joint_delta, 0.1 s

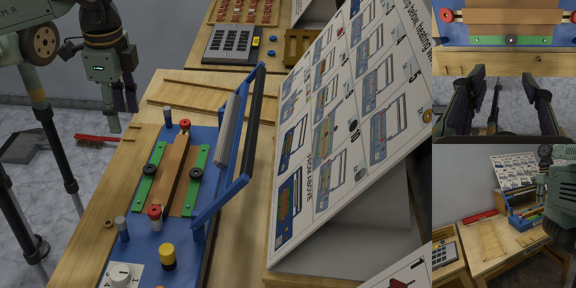R joints 104 110 -65 122 120 -99 26, 509 -209 197, 0 0 -100, -1 -100 0, 54. Torso joints 616. Base. Camera 793 -822 660, -13 76 -64, 99 14 -4

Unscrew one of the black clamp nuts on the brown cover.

R489499479493487511516488 B500500500
